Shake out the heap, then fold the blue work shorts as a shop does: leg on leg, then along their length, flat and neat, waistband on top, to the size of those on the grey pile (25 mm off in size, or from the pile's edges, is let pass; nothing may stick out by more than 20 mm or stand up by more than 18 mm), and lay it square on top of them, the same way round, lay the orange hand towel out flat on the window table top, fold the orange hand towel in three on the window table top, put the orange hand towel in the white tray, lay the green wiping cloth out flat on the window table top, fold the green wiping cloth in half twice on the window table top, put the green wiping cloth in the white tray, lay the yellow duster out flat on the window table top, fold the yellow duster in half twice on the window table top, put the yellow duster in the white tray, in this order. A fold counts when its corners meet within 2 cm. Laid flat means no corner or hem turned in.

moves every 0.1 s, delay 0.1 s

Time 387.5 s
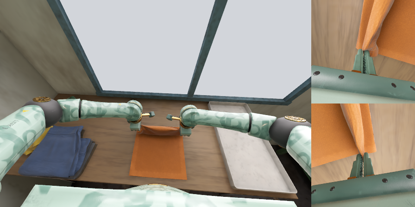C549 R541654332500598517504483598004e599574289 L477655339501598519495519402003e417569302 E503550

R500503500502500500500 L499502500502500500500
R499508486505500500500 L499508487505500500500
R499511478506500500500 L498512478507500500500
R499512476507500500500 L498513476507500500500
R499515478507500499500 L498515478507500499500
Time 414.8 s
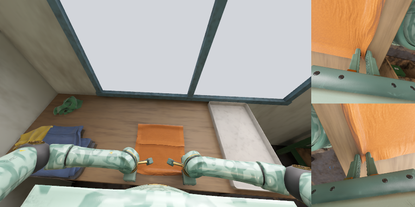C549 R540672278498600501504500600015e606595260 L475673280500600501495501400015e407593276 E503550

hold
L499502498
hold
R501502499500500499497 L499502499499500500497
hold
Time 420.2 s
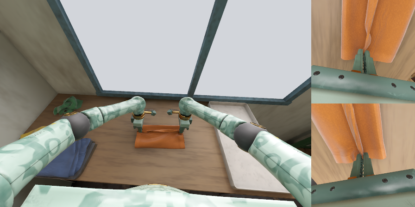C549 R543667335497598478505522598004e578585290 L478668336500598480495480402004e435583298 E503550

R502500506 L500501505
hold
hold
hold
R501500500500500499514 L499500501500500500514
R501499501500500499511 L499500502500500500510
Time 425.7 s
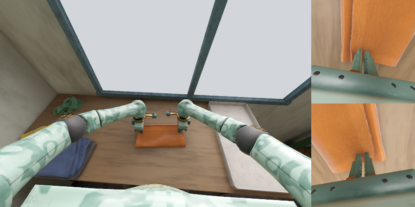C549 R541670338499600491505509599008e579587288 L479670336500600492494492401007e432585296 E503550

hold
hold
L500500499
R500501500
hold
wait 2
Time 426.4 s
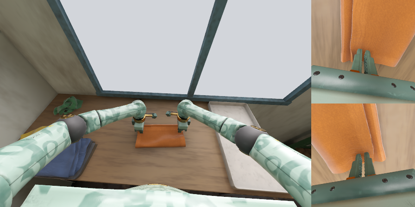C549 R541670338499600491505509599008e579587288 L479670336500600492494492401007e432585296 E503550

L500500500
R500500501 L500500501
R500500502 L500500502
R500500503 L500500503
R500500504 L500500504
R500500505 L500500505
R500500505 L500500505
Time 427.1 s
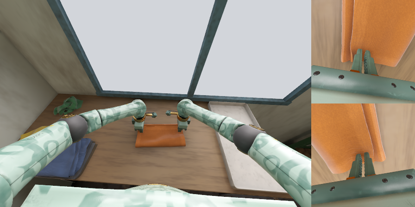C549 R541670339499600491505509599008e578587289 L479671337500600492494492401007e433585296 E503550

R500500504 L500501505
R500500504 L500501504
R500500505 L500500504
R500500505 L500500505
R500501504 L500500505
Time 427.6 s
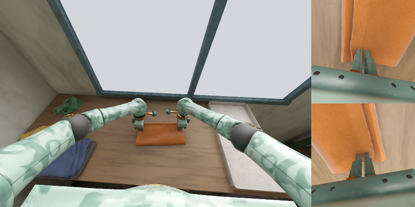C549 R541670342499600491505509599008e575586290 L479671340500600492494492401007e435585297 E503550

R500500503 L501500504
R500500503
L500501501
hold
hold
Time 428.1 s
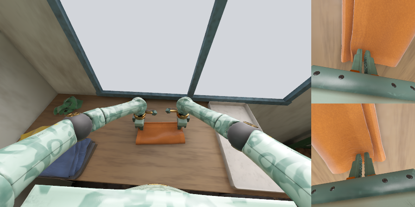C549 R541670343499600491505509599008e573586291 L479671341500600492494492401007e437584297 E503550

hold
R500500499
R500500496 L499500498
R499500492 L499500495
R499500488 L499500492
R499500486 L499500491
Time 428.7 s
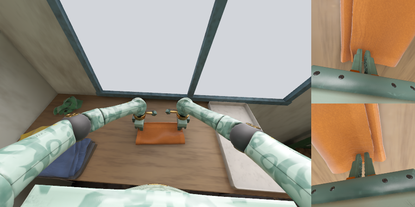C549 R541670341499600491505509599008e575586290 L479671340500600492494492400007e436584297 E503550

R498500486 L499500491
R498499486 L499500491
R498499486 L499499491
R499500486 L498499491
R499500486 L498500491
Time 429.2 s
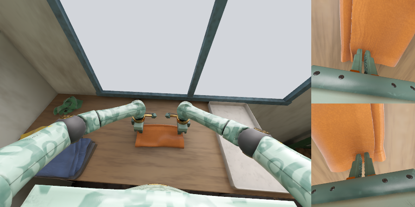C549 R540670334499600491505509599008e581588286 L479670336500600492494492400007e431585296 E503550

R499499488 L499500492
R498499490 L499500493
R499500494 L499500496
R500500497
hold
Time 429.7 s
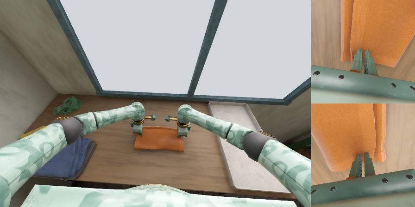C549 R540670329499600491505509599008e585589284 L478670333500600492494492400007e428586295 E503550

hold
R500497500498500500507 L501496500499500500507
R499494501497499501519 L501492500497500500519
R498490503495499501500 L502488502496500500500
R498488505494500501503 L502487504495500501504
R499490510 L503490509496499501500
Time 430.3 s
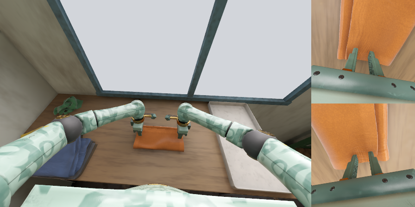C549 R539667329498599487504514599027e584588286 L478667333500599488494488401026e429584296 E503550

R499494514498500500500 L503495514497499500500
R500498519 L504499519
R500500522499500500500 L504501521
R501500519 L504501517
R501499512 L503500512
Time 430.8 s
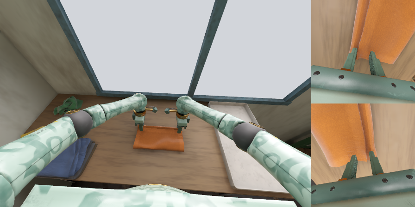C549 R539665338497598482504519598030e575585291 L480665341500599483495483402030e439582299 E503550

R500499506 L502499506
L501499502
hold
hold
hold
hold
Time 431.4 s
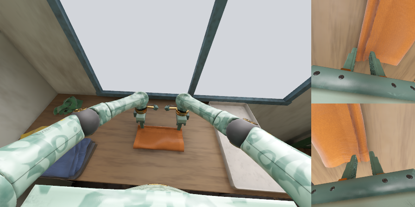C549 R539665341497598482504518598030e572584292 L481665344500599484495484401030e444581300 E503550

hold
R500500499
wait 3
R500499499
R500498499e506503501 L500499500e495502502
Re509507501 L500498500e490506504
Re511510502 Le487509504
Re512512503 Le486511505
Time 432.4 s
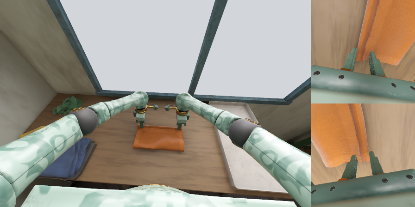C549 R539663340497598482504518598030e574583292 L481663344500599484495484401030e442580300 E503550

Re513513503 Le486512506
Re514514504 Le486513507
Re513515505 Le486514507
Re512515505 Le487514507
Re511513505 Le489512507
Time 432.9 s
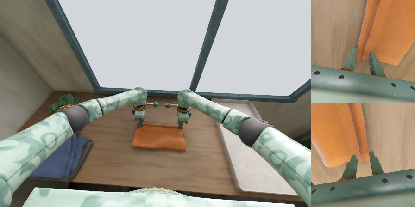C549 R539653338497598482504518598030e581581292 L481654342500599484495484401030e434577301 E503550

Re509511505 L500500499e491510506
R500500500e506510504 Le493509505
R500501500e504507503 L500501499e496507503
hold
hold
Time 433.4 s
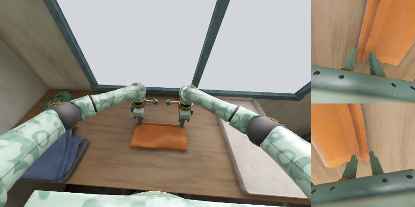C549 R539645336497598482504518598030e585579291 L481646339500599484495484401030e429575301 E503550

hold
hold
hold
hold
R499501500499500500500 L500501501499500500503
R499504501497500500503 L501504503497501500500
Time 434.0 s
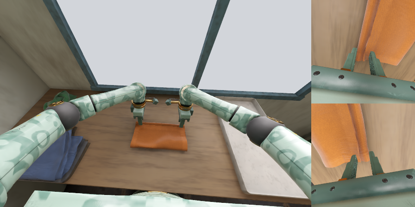C549 R539645336497598482504518598030e585579291 L481646339500599484495484401030e429575301 E503550

R499507502495500500500 L502506506495501501497
R498508502494500500500 L503508507494500501500
R498509502495500500495 L502508505495500500500
R499508501497500500500 L501508503496500500500
R499506500 L500507501
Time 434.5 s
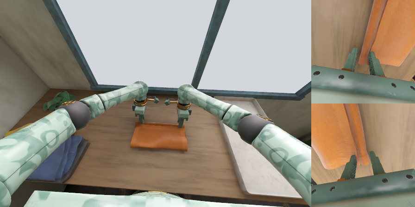C549 R538649336497596473504527596033e578579293 L481649342499597475495475403028e438575302 E503550

R500504499500500500505 L500505500
R500502499
hold
R500500500
hold
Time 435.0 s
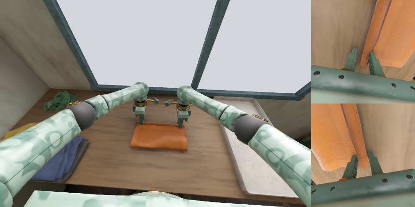C549 R538651337497596472504528596028e576579293 L481651342499596473495473404028e442575302 E503550

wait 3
R500501499 L500501499
R500502499 L500502499
R500502499 L500502499
R500502499
R500502499 L500501500
L500502500
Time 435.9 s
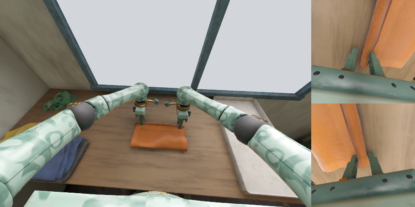C549 R538652336497596472504528596028e576580293 L482652342499596473495473404029e442576302 E503550

hold
hold
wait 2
R500502499 L500501499
hold
hold
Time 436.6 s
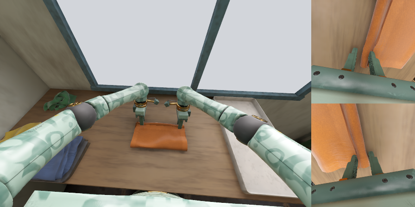C549 R538652336497596472504528596028e576580293 L482653342499596473495473404028e442576302 E503550

R500501499 L499501500
hold
L499502500
hold
R500502500
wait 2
R500502500500500500496 L499502500500500500495
hold
L500501499
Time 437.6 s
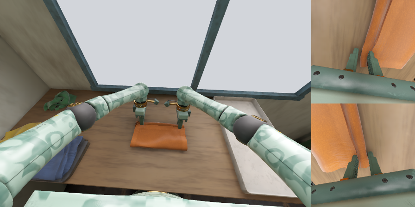C549 R538652336497596472504528596025e576580293 L481653342499596474495474404023e442576302 E503550

R500501500500500500497
hold
L500502500
R500502500501500500494 L500502500500500500495
hold
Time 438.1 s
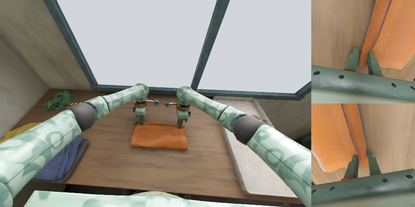C549 R538652337497596472504528596019e576580294 L482653342499596474495474404023e442576302 E503550

R500502500500500500490
R500502500500500500490 L500501500
R500501499500500500509
R500500500 L500500500
hold
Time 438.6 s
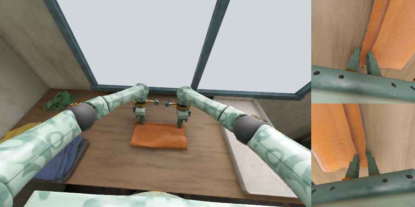C549 R538652336497596472504528596019e576580293 L482653342499596473495473404018e442576302 E503550

hold
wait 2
L500500500500500500504
R500500500500500500504
L500500500500500500497
hold
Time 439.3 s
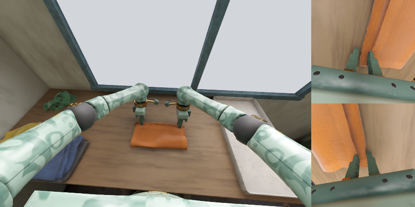C549 R538652336497596472504528596019e576580293 L481653342499596473495473404022e442576302 E503550

R500500499500500500497
R500500499500500500477 L500500500500500500480
hold
L500501500
hold
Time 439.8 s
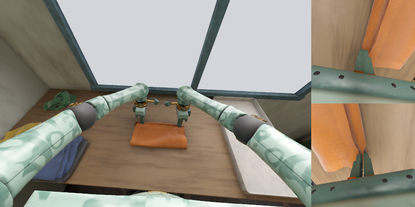C549 R538652337497596472504528596005e576580294 L481653342499596473495473404000e443576302 E503550

hold
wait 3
L500496500501500500500
L500490500501500500518
L500486500501500500500
L501486500501500500530
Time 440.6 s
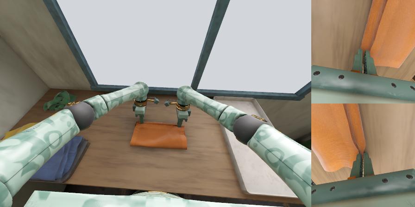C549 R538652336497596472504529596005e576580293 L481650342499597474495474404017e441575302 E503550

L502489499
L500494498
hold
hold
L501499500
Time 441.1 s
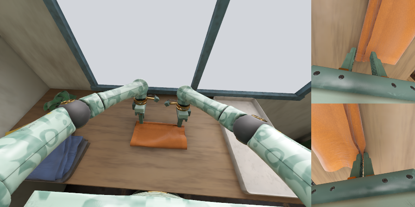C549 R538652337497596472504529596005e576580293 L482646342499597475495475403035e438574303 E503550

hold
hold
hold
L503502500
L506504501500500500503
L508506501
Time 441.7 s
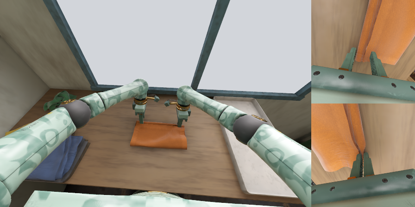C549 R538652337497596472504528596005e576580293 L482646342499597475495474403035e439574303 E503550

L508507501500500500497
L507508501
L504509501
L502507500
L501504500
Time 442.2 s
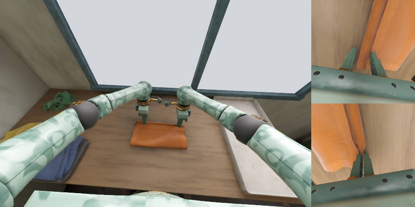C549 R538652337497596472504528596005e576580293 L486650342499597474495474404035e445575303 E503550

hold
hold
L500500499
hold
L500500500
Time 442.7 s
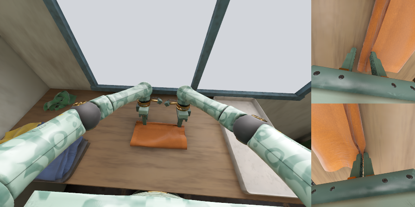C549 R538652337497596472504529596005e576580293 L486652342499597474495474404035e446575302 E503550

hold
hold
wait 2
L500501499
L500502499
L500502499
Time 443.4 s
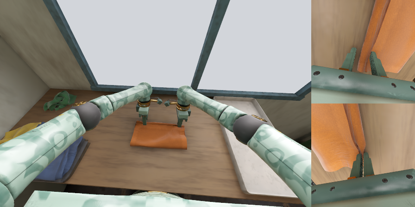C549 R538652337497596472504529596005e576580293 L486652342499597474495474403035e446575302 E503550

L500502499
L500503499
hold
hold
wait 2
L500502499500500500495
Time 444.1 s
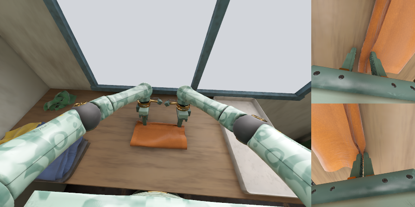C549 R538652337497596472504528596005e576580294 L486652342499597475495475403034e446576302 E503550

hold
hold
hold
L499501500499500500495
hold
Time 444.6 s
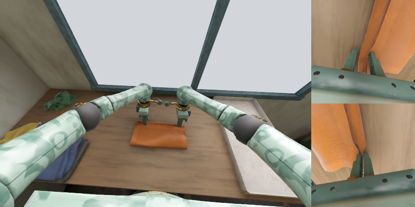C549 R538652337497596472504528596005e576580294 L486653342499597475495475403025e446576302 E503550

L500501500
L500502499
L500502499501500500494
hold
hold
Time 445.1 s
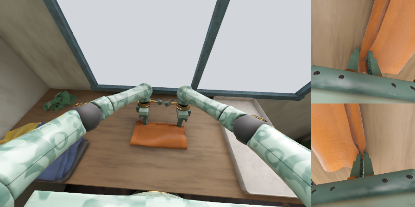C549 R538652337497596472504528596005e576580293 L486653342499597474495474403020e446576302 E503550

hold
L499502500500500500493
hold
hold
hold
L499502500500500501495
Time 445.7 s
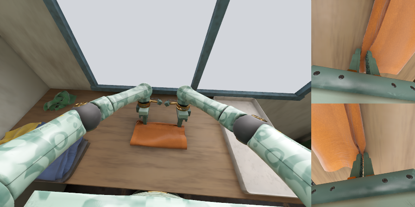C549 R538652337497596472504528596005e576580294 L486653342499597474495474404014e446576302 E503550

hold
hold
hold
L500502500501500500496
hold
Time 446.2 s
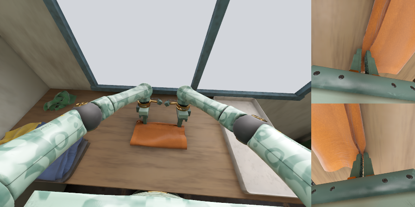C549 R538652337497596472504528596005e576580294 L486653342499596474495474404010e447576302 E503550

hold
L499503500500500500500
L499502500
L499502500500500500509
L499502500500500500490
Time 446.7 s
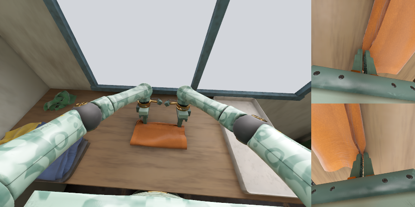C549 R538652337497596472504528596005e576580294 L486653342499597474495474404005e447576302 E503550

hold
hold
hold
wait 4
R500499500501500499500 L500499499502500500500
R500495500502500499500 L500495498503500500500
